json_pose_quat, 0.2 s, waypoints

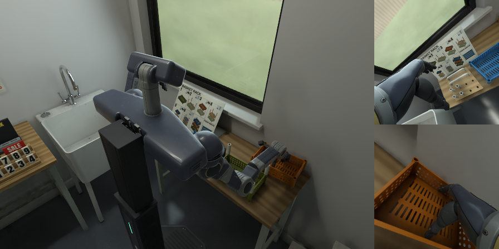R 672 -255 76, 0 0 -100, 100 6 0, 96, tips 11 -19 120, 22 115 120, 4 121 123, -10 41 66, -22 39 59. L 380 443 400, 0 0 -100, -100 0 0, 96, tips 15 12 123, 21 -106 124, 4 -106 125, -13 -107 122, -28 -104 102. Base. Camera -365 -600 1138, 54 58 -62, 72 -70 -3
{"right": {"position": [0.672, -0.255, 0.076], "rotation": [0.002, 0.687, 0.727, 0.001], "gripper": 0.096, "thumb": [0.011, -0.019, 0.120], "index": [0.022, 0.115, 0.120], "middle": [0.004, 0.121, 0.123], "ring": [-0.010, 0.041, 0.066], "little": [-0.022, 0.039, 0.059]}, "left": {"position": [0.380, 0.443, 0.400], "rotation": [0.002, 0.707, -0.707, -0.001], "gripper": 0.096, "thumb": [0.015, 0.012, 0.123], "index": [0.021, -0.106, 0.124], "middle": [0.004, -0.106, 0.125], "ring": [-0.013, -0.107, 0.122], "little": [-0.028, -0.104, 0.102]}, "base": [0.000, 0.000, 0.000]}

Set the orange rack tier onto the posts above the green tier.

{"right": {"position": [0.672, -0.256, 0.114], "rotation": [0.000, 0.682, 0.731, 0.001], "thumb": [0.012, -0.033, 0.112], "index": [0.023, 0.116, 0.119], "middle": [0.004, 0.134, 0.115]}}
